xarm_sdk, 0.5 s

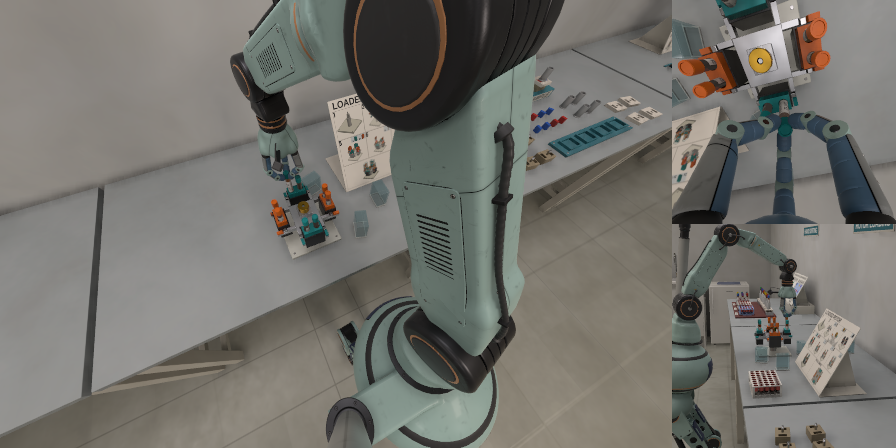R 473 127 202, -1 1 -100, 72 69 0, 10, tips 0 -12 145, 12 7 146, -11 7 145. Base. Camera 32 182 665, 45 -21 -87, -42 -91 0
arm.set_servo_cartesian([472.7, 127.1, 202.1, 180.0, -0.7, 133.7])
arm.set_gripper_position(61)
arm.move_thumb(0.0, -12.3, 145.4)
arm.move_index(12.3, 6.8, 145.8)
arm.move_middle(-11.0, 6.5, 145.2)
base.move(0.0, 0.0, 0.0)

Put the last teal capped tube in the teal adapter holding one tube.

arm.set_servo_cartesian([472.2, 126.1, 188.7, 180.0, -0.7, 133.7])
arm.set_gripper_position(0)
arm.move_thumb(0.0, -1.8, 139.7)
arm.move_index(-3.7, -1.2, 135.8)
arm.move_middle(3.0, -0.4, 137.2)
base.move(-0.1, 0.0, 0.0)
